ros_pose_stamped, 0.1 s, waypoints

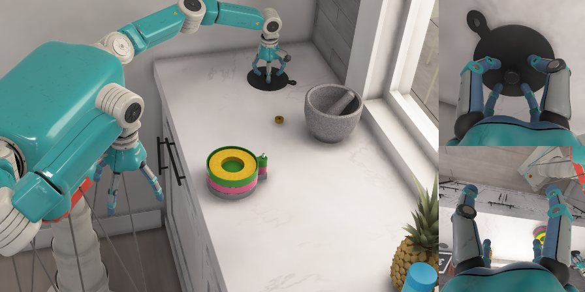R 350 -231 361, 0 0 -100, 0 100 0, 126, tips 0 -73 123, 72 0 123, 0 72 123, -72 0 123. L 374 763 27, 3 6 -100, 30 -95 -5, 62, tips 0 42 123, 33 0 123, 0 -34 123, -33 0 123. Base. Camera 839 -1039 1284, -25 71 -66, 94 35 2
right_pose: {position: {x: 0.3504, y: -0.2315, z: 0.3605}, orientation: {x: 0.000, y: -1.000, z: -0.001, w: 0.001}}
right_gripper: {position: 0.1261}
right_thumb: {thumb_x: 0.0000, thumb_y: -0.0726, thumb_z: 0.1232}
right_index: {index_x: 0.0724, index_y: 0.0000, index_z: 0.1233}
right_middle: {middle_x: 0.0000, middle_y: 0.0724, middle_z: 0.1233}
right_ring: {ring_x: -0.0724, ring_y: 0.0000, ring_z: 0.1233}
left_pose: {position: {x: 0.3742, y: 0.7625, z: 0.0273}, orientation: {x: -0.988, y: -0.150, z: -0.021, w: 0.027}}
left_gripper: {position: 0.0619}
left_thumb: {thumb_x: 0.0000, thumb_y: 0.0417, thumb_z: 0.1233}
left_index: {index_x: 0.0326, index_y: 0.0000, index_z: 0.1228}
left_middle: {middle_x: 0.0000, middle_y: -0.0335, middle_z: 0.1234}
left_ring: {ring_x: -0.0326, ring_y: 0.0000, ring_z: 0.1230}
base: {forward: 0.0000, left: 0.0000, turn_left: 0.000}

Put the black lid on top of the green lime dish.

right_pose: {position: {x: 0.3496, y: -0.2317, z: 0.3607}, orientation: {x: 0.000, y: -1.000, z: 0.000, w: 0.001}}
left_pose: {position: {x: 0.3741, y: 0.7626, z: 0.0277}, orientation: {x: -0.989, y: -0.146, z: -0.022, w: 0.027}}
left_gripper: {position: 0.0527}
left_thumb: {thumb_x: 0.0000, thumb_y: 0.0324, thumb_z: 0.1233}
left_index: {index_x: 0.0301, index_y: 0.0000, index_z: 0.1227}
left_middle: {middle_x: 0.0000, middle_y: -0.0309, middle_z: 0.1233}
left_ring: {ring_x: -0.0301, ring_y: 0.0000, ring_z: 0.1229}
base: {forward: 0.0001, left: 0.0000, turn_left: 0.000}
